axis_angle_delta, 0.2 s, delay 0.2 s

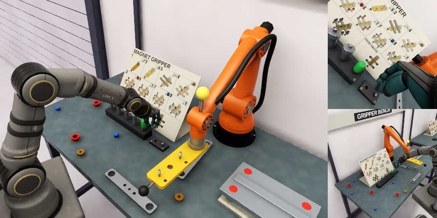R 525 107 104, 1 0 -100, 96 27 1, 3, tips 13 31 104, 17 46 105, 4 47 105. Base. Camera 146 -597 782, 42 68 -60, 86 -52 1

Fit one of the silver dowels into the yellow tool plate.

position: -2.9 -4.0 7.0; rotation: -0.99 -0.12 -0.01 3.7; gripper: 0.0; thumb: 0.0 0.1 0.0; index: 0.0 -0.2 -0.1; middle: 0.0 -0.2 -0.1
base: 0.0 0.0 0.0
